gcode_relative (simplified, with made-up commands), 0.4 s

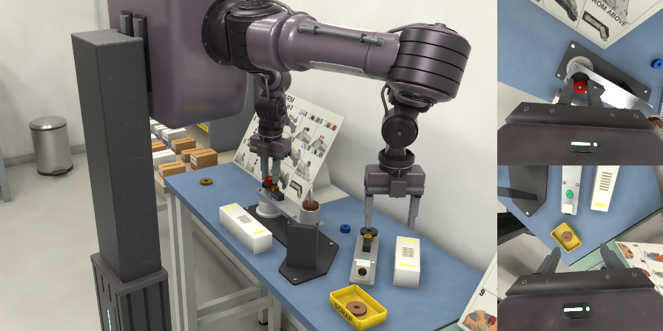R 336 -333 207, 0 0 -100, 79 -62 0, 77. L 387 140 117, 0 0 -100, 32 -95 0, 25. Base. Camera -475 -977 772, 53 75 -40, 82 -58 -1

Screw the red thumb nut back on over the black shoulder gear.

T1 G91 G1 X-0.1 Y-0.3 Z-0.1
T2 G91 G1 X0.3 Y0.2 Z-0.1 A-0.3 B0.0 C-45.0 S0.0
